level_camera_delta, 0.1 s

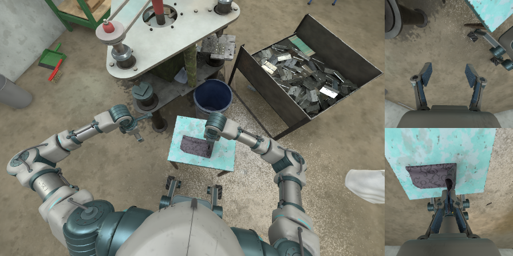R 91 772 229, 1 100 -1, 97 -1 -24, 2. L -278 775 267, 0 100 0, 48 0 -88, 74. Base. Head 10 69. Camera 1424, 0 93 36, 100 0 0

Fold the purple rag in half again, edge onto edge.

R467516509497500487498 L500500500 B500500500
